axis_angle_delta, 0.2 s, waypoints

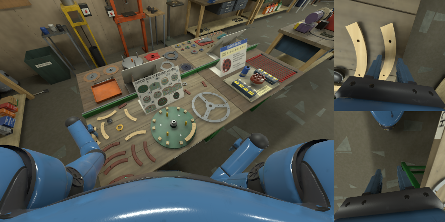R 270 -441 102, 1 -1 -100, 77 64 0, 40. L 428 564 17, -1 -1 -100, -50 87 0, 40. Base. Camera 101 -1 848, 55 -1 -83, -2 -100 0

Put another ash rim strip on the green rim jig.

right position: 0.0 0.0 0.0
left position: -0.1 0.0 -0.7; rotation: 0.85 -0.53 -0.02 0.5
base: 0.0 0.0 0.0
